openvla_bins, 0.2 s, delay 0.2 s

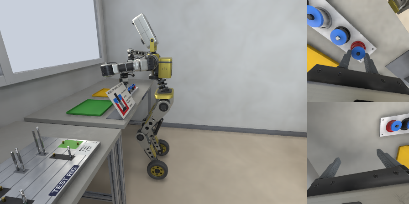R -247 -358 1796, 0 94 34, -5 34 -94, 110. L -254 -102 1417, 0 94 34, 34 32 -88, 39. Base. Camera 449, 0 -94 -34

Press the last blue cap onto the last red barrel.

128 128 128 128 128 128 255 128 130 129 128 128 128 67 128 128 128
